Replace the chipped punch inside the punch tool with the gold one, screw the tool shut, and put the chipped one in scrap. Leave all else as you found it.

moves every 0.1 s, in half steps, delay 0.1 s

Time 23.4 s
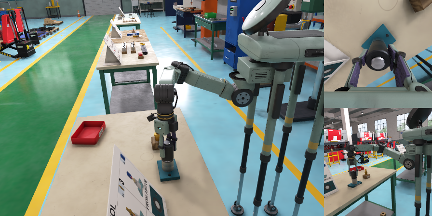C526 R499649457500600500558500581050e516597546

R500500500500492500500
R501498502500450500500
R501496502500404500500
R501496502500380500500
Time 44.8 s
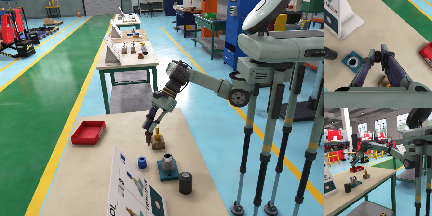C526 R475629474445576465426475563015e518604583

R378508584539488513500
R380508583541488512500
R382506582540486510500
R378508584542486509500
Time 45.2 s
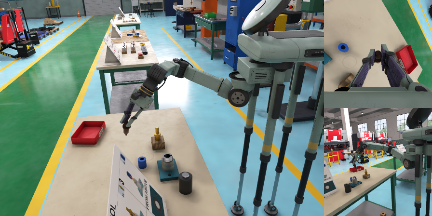C526 R450631491442579482424454546015e519603584

R382508582539488508500
R382506582541488507500
R378506584541486507500
R377506582543486506500
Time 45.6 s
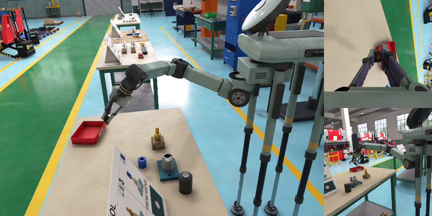C526 R425633508440580499422441523015e517602578

R381510580542488505500
R388516573537488504500
R412536557529492504500
R446550532517496503500
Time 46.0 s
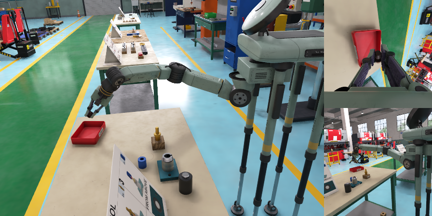C526 R402638523438577514422437502015e513606567

R476538511508498503500
R493514499
hold
hold
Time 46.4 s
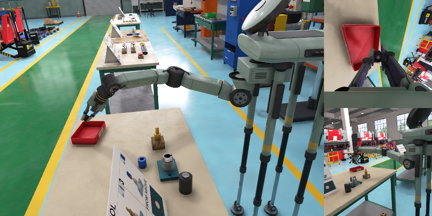C526 R399643525437576516423437499015e512609566

hold
hold
R501496497
hold
hold
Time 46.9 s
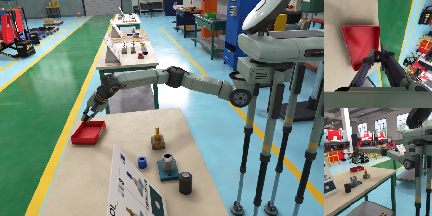C526 R399643524437576515423437499015e512609565

R502498499503500501500
hold
hold
R495530503500498500500
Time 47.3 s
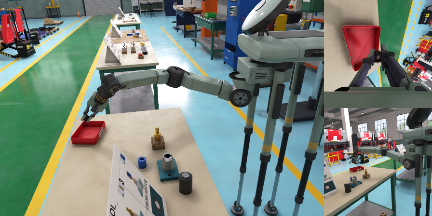C526 R400643524437576516423436499015e512609565

R491562504
R483586506
R482578504
R489554501
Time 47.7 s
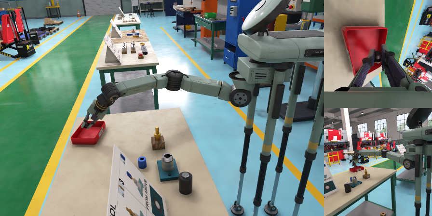C526 R396658525437576515423437498015e510616566

R496530502
R501512502
hold
R502502499
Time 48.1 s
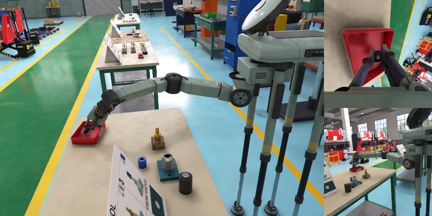C526 R396662525437576515423436498015e510618566

hold
R500502500499500498522
R500502500
hold
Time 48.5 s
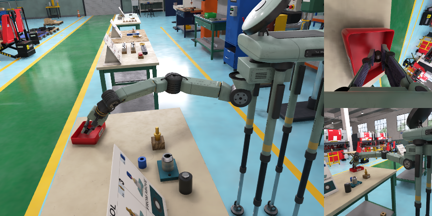C526 R396662525437576515423437498020e510618566

hold
hold
hold
R502498499
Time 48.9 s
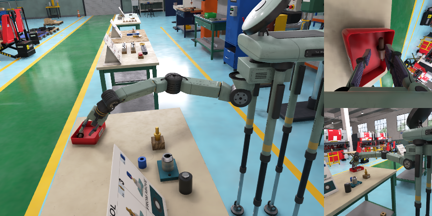C526 R396662525437576515423437498037e510618566

R510486498
R522470494
R530442493
R534420493498500501511
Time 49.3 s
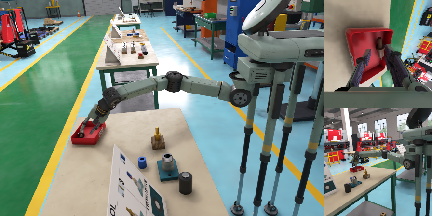C526 R400656524437576515423437498037e511614568

R544406490490506502500
R559412485480512500500e519458535
R586442477467522500500e524474560
R613476469456530501500e529488579
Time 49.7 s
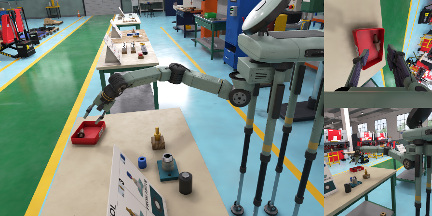C526 R412640521437577510424436513048e515606577

R628498466449534500500e533494584
R633502464448534498500e534498577
R633502464447534496500e530508568
R631500463448534493500
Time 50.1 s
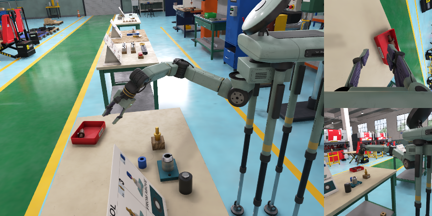C526 R439639514437578497432447551048e522605593

R631502465447534492500
R631502465448534489500
R633502464448534487500
R627500464449534486500
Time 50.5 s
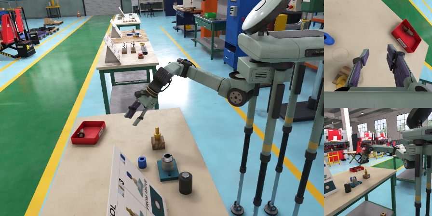C526 R466639507439578483446475580048e526609603

R615502468456530487500
R592502474466522489500
R550502485481512492500
hold
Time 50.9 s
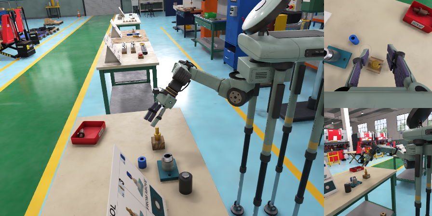C526 R484639502441576474459499591048e528612606

hold
hold
hold
R500500500498500501500
R503502501505482496493
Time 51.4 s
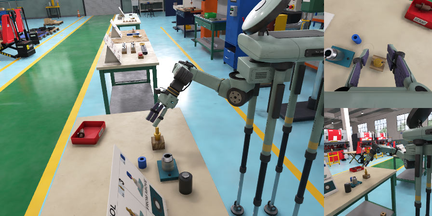C526 R484639502442577474459500591048e528613606

R504502503516448486500e503532516
R504504505520420482500
R504504505517404481500
R506504504508398485500e488566497
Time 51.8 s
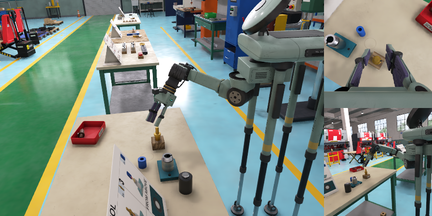C526 R485640503461584463427497568041e528620608

R508502503498398490500
R507510506487398495500
R507518506480400500500
R506534504477418502500
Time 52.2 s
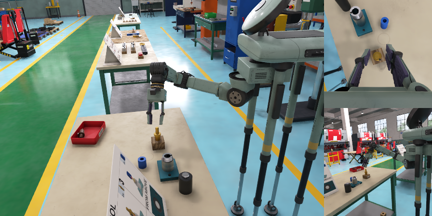C526 R487641504500584446400503504041e524636605

R504552503481446502500
R501552502489472501460
R500532500496490502500
hold
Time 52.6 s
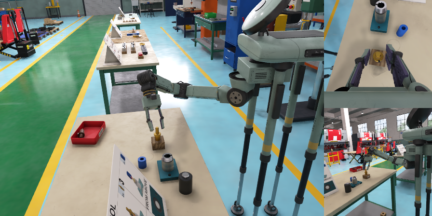C526 R487650504520577440405500469040e524647603

hold
R500500500
hold
hold
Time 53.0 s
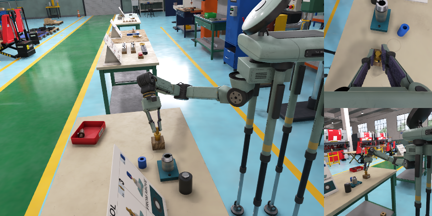C526 R487651504519578440405500469015e524647603

hold
hold
hold
hold
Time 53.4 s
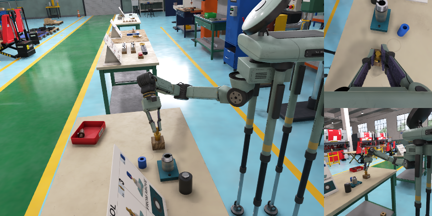C526 R487651504519578440405500469015e524647603

R501502502
hold
hold
hold
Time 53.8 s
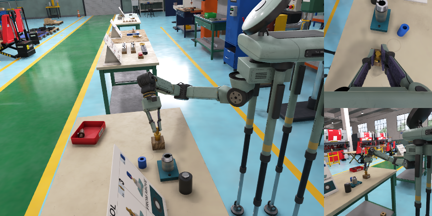C526 R487651504519577440405499470015e525648603

R500486500
R500468500
R500440500
R500424500
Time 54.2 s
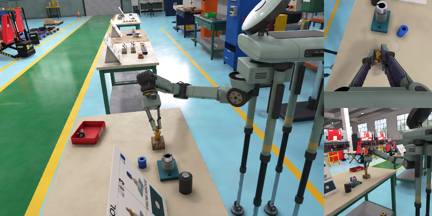C526 R487645504519578440405500469015e523643602

R501444502
R500476500
hold
hold
